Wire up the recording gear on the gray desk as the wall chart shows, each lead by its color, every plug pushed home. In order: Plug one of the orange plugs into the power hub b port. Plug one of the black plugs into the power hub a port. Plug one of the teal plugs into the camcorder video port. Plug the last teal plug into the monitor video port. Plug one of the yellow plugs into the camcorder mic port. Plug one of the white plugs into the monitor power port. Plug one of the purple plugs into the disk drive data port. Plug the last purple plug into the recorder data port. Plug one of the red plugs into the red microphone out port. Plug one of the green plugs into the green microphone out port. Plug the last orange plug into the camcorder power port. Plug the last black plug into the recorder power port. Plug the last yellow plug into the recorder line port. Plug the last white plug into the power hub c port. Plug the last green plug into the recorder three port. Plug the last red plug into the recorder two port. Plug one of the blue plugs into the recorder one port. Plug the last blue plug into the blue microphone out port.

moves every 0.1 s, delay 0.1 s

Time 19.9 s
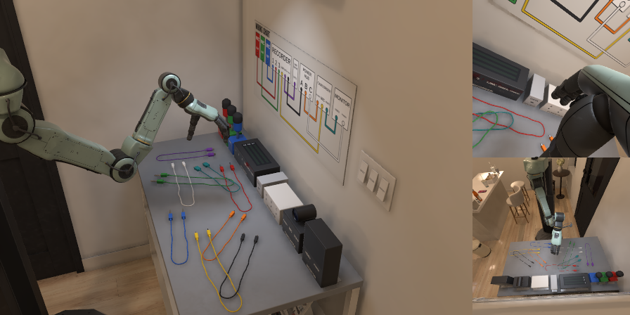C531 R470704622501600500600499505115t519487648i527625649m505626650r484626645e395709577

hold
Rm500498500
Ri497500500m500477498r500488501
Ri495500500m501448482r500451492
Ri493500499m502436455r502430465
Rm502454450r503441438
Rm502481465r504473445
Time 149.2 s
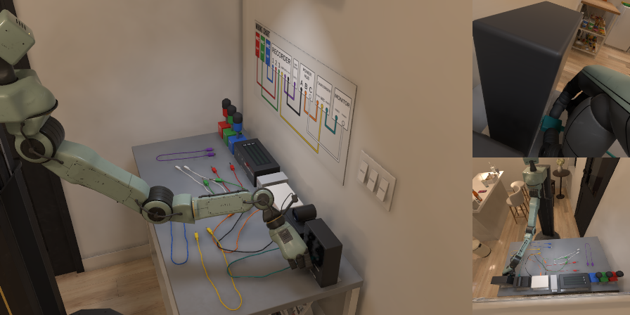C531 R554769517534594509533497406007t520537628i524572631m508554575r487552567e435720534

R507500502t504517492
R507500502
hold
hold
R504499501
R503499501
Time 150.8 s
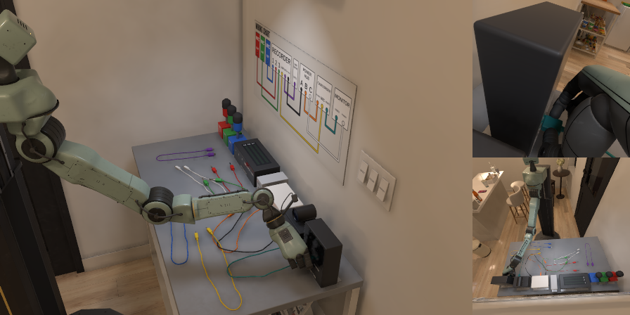C531 R554769518534593509533497406007t521537628i524572631m508554575r487552567e434721534

Rm500500501r500500501
Rt502509496i502491495
Rt502513494i502488493
R499500500500502500500t502515493i503486492
R499500500500504500500t502517492i503484491
R499500500t503519490i504482489
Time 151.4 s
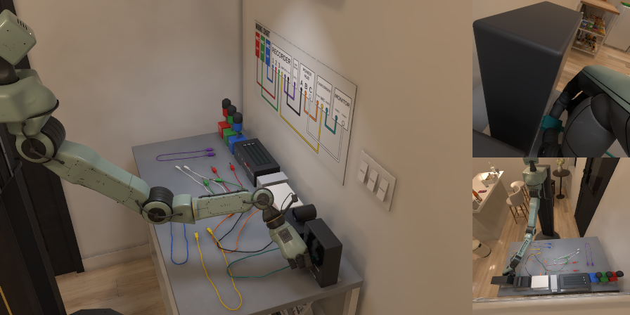C531 R554769517534593509533497406007t521537628i524572631m508554576r487552567e434721535

hold
R500500500t503519491
R501500500
R502499501t502517492i503484491
R503499501t502513494i503487493m500500499r500500499
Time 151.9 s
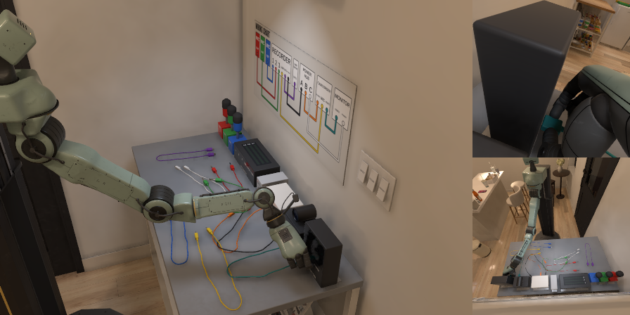C531 R554769518535593508530497405007t521537628i524572631m508554576r487552567e435720535

R504500502t502509496i502491495
R504499502t502511495i502489494
R505499502t503513495i502487493
Rt504515494i503485492m500500501r500500501
R506499503t505516492i504483490
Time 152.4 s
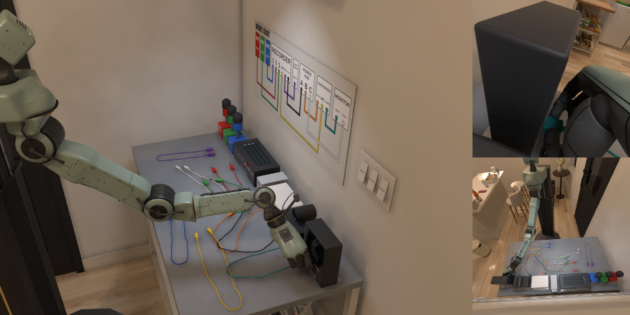C531 R555769518534594508530497405007t519537628i524572631m508554575r487552566e436719535

R507500503t505518491i504482489
hold
R508498504
hold
hold
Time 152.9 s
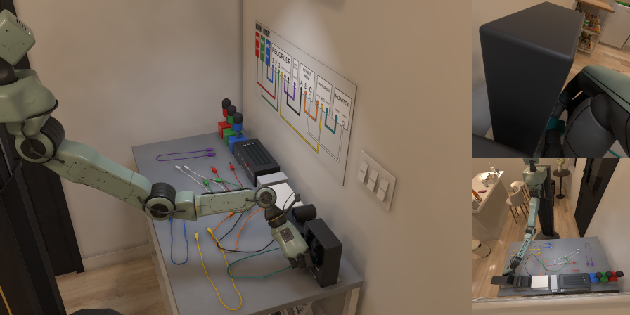C531 R555769518535593508529497404007t518538628i524572631m508554576r487552567e437718535

R503500502
R501500501
R499500501
R498500500
R497500499
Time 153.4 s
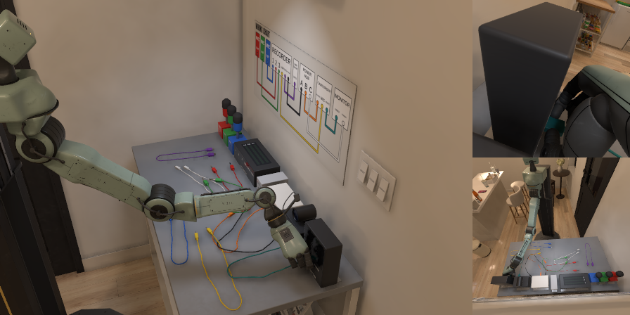C531 R555769518535593508530497405007t519538628i524572631m508554576r487552567e436719535

R496500499
Rt502518491i504481488
hold
R497499499
hold
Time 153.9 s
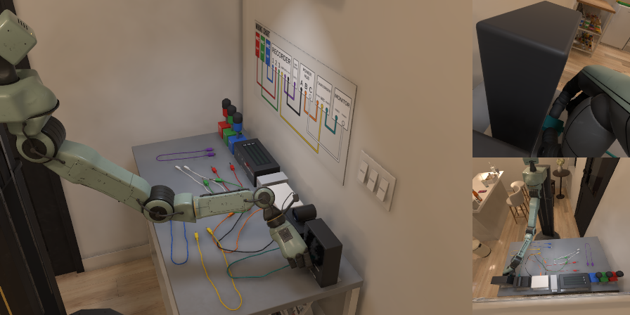C531 R554769518535593508530497405007t522537629i525572631m508554576r487552567e435720535

hold
R499499500t500518491
hold
hold
hold
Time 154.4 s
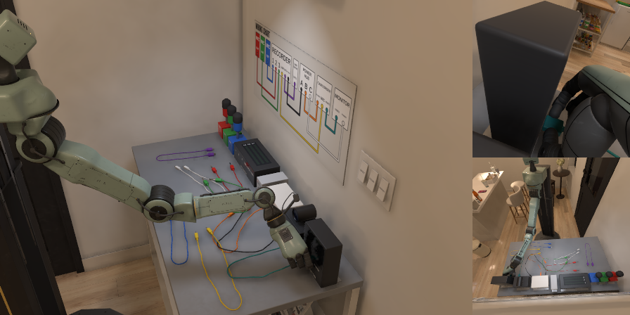C531 R554769518535593508530497405007t521537628i525572631m508554576r487552567e435719535

R499499500
Rt500518491
hold
hold
hold
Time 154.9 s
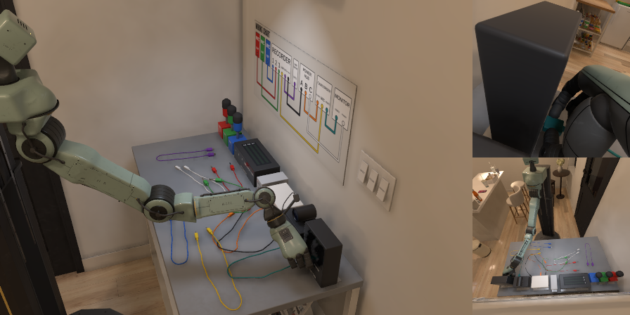C531 R555769518535593508530497405007t520538628i525572631m508554576r487552567e435719535

Rt500510496i501489494
Rt500501500i500499500
Rt500499500i500501500
hold
Rt500499499i500500499
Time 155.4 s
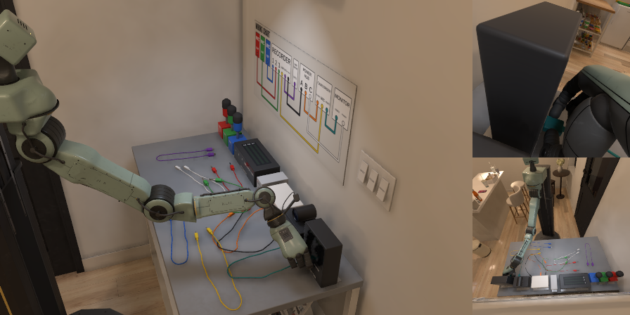C531 R554769518535593508530497405008t519537629i525573631m508554576r487552567e435719535

R500500500t500499499i500501499
Rt500495501i500504500
Rt502492500i499509499m500499506r500498505
Rt502495501i498507500m500498509r500496508
Rt502500500i499503500m500498509r500497508
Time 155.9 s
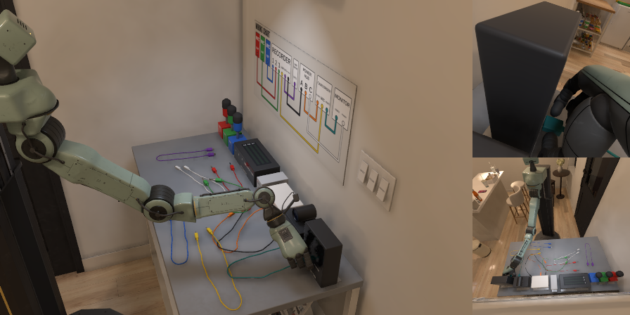C531 R554769518535593508530497405018t520530629i524580630m508553579r487551570e435720535

Rm500500507r500499506
Rt501502500i500499500m500500505r500500504
Rr500500503
hold
hold
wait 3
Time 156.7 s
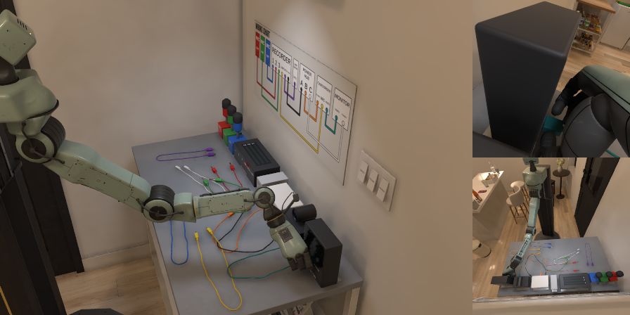C531 R554769518535593508530497405016t522532629i523581631m508552589r487548579e435720535

R499500500
hold
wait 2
R497496498
R492491497
R487483496
